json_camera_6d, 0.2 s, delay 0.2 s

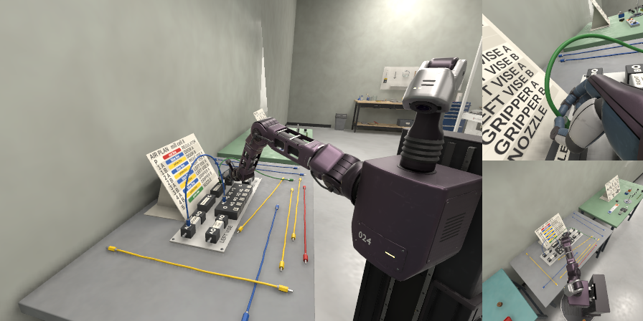R -109 87 1213, -83 42 37, 26 -31 92, 0, tips 15 28 91, 16 42 92, 6 38 53, -8 37 47, -18 35 42. Base. Camera 541, 2 -95 -31
{"arm": {"position": [-0.109, 0.087, 1.213], "rotation": [-0.501, -0.853, -0.146, 0.258, -0.308, 0.916], "gripper": 0.000, "thumb": [0.015, 0.028, 0.091], "index": [0.016, 0.042, 0.092], "middle": [0.006, 0.038, 0.053], "ring": [-0.008, 0.037, 0.047], "little": [-0.018, 0.035, 0.042]}, "base": [0.000, 0.000, 0.000]}

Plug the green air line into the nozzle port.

{"arm": {"position": [-0.106, 0.100, 1.218], "rotation": [-0.513, -0.848, -0.134, 0.260, -0.302, 0.917], "gripper": 0.000, "thumb": [0.019, 0.056, 0.070], "index": [0.022, 0.017, 0.067], "middle": [0.006, 0.038, 0.053], "ring": [-0.008, 0.037, 0.047], "little": [-0.018, 0.036, 0.043]}, "base": [0.000, 0.000, 0.000]}
